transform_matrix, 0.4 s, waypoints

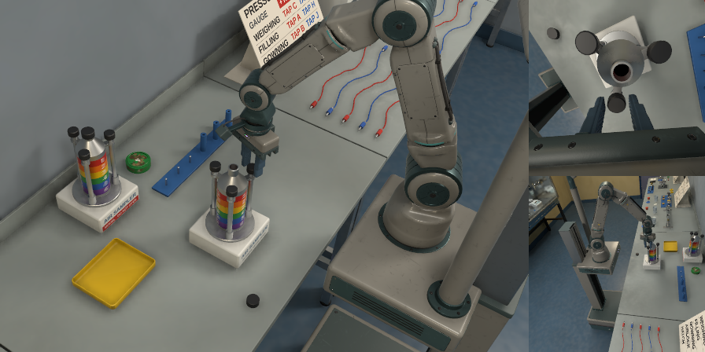R 441 93 240, 0 0 -100, 95 -31 0, 34. Base. Camera -51 996 1249, 32 -63 -71, -85 -52 8
matrix: 0.308 0.951 0.000 0.441 0.951 -0.308 0.000 0.093 0.000 0.000 -1.000 0.240; gripper: 0.034
base: 0.000 0.000 0.000

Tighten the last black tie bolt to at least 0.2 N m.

matrix: -0.502 0.865 0.000 0.441 0.865 0.502 -0.002 0.093 -0.002 -0.001 -1.000 0.240
